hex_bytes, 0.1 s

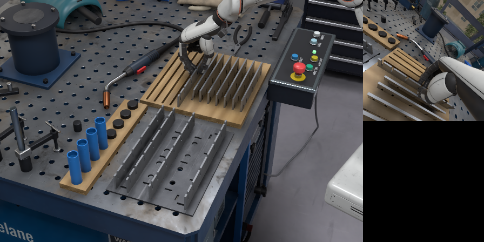R 51 1074 1586, 4 100 -2, -93 4 37, 10, tips 22 51 176, 33 82 178, 9 82 178, -14 57 94, -30 56 84. Base. Camera 1129, 0 63 77, 100 0 0

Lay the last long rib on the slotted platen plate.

800800800800800800EE47F380A80C8007EC8008007EC7FF800800800800800800800800800
